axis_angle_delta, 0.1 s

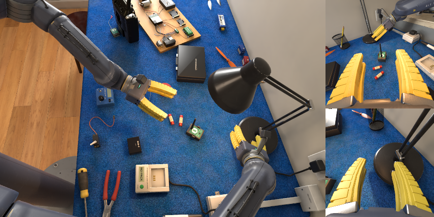R 658 -642 49, 76 28 -59, 23 -96 -16, 70. L 538 -351 145, 25 -92 -29, -97 -26 0, 81. Camera 215 -515 811, 40 24 -89, 58 -81 5

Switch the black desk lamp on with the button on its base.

right position: 0.0 0.0 -0.2; rotation: 0.57 0.79 -0.22 0.2; gripper: 7.0
left position: 0.0 0.0 0.0; gripper: 8.0
